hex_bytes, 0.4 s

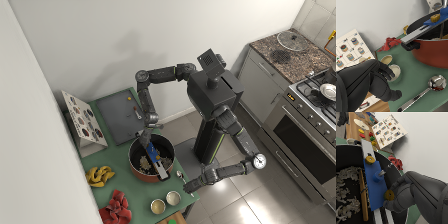R -50 1444 777, 0 100 0, -39 0 -92, 15, tips 12 19 105, 13 58 106, 6 37 55, -8 33 50, -18 34 45. L 220 1497 535, -11 97 21, 88 0 48, 35, tips 13 -15 105, 18 -63 105, 3 -63 105, -10 -64 102, -24 -66 92. Base. Camera 1620, 5 81 59, 100 -6 0

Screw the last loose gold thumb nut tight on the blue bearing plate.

800800800800800800E5E7358748008C179280180080081980180080C80A7F28208008008008008008008F0800800800800800800800800800800800800800800800800800800
